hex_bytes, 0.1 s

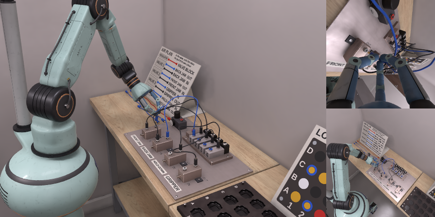R -41 642 1280, 60 71 -35, 49 -68 -55, 6, tips 0 -13 146, 7 3 148, -11 4 147. Camera 755, -1 44 90, 100 2 0

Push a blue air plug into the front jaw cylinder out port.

7F97F37FF7FD81B818F9E800800800800800800800800800
